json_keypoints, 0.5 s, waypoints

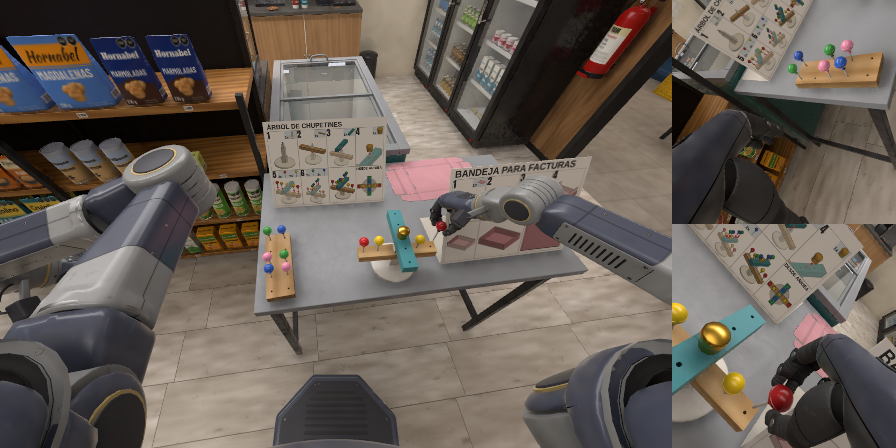R 498 -278 1008, 1 -1 -100, 94 35 0, 21, tips 15 28 124, 24 64 125, 6 63 125, -10 40 63, -21 39 57. L 335 437 1022, -1 0 -100, -84 55 1, 96, tips 15 12 123, 21 -106 124, 4 -106 125, -13 -107 122, -28 -104 102. Base. Head 0 52. Camera 109 -1 1518, 61 0 -79, 0 -100 0
{"right": {"points": [497.1, -276.6, 1128.0, 478.5, -284.7, 1008.0, 516.9, -270.5, 1008.1], "thumb": [15.3, 27.7, 123.9], "index": [23.8, 64.2, 125.1], "middle": [6.5, 63.2, 125.3], "ring": [-9.5, 40.2, 63.0], "little": [-21.3, 39.1, 57.1]}, "left": {"points": [336.1, 436.8, 1141.5, 286.9, 468.9, 1021.9, 383.8, 405.1, 1021.2], "thumb": [15.1, 12.0, 123.1], "index": [21.1, -105.7, 124.2], "middle": [4.0, -106.2, 125.3], "ring": [-12.6, -106.9, 121.5], "little": [-28.2, -104.4, 102.2]}, "base": [0.0, 0.0, 0.000], "head": [0.001, 0.908]}

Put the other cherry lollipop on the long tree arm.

{"right": {"points": [496.8, -279.7, 1110.0, 485.5, -284.9, 989.9, 510.1, -275.5, 990.0], "thumb": [15.1, 29.9, 124.0], "index": [23.6, 63.0, 124.8], "middle": [6.5, 61.3, 124.6], "ring": [-9.6, 40.2, 62.9], "little": [-21.1, 39.1, 57.0]}, "left": {"points": [334.9, 438.2, 1141.3, 285.6, 469.2, 1021.5, 383.1, 406.4, 1021.2], "thumb": [15.0, 12.0, 123.1]}, "base": [-0.1, -0.1, 0.000], "head": [-0.002, 0.901]}
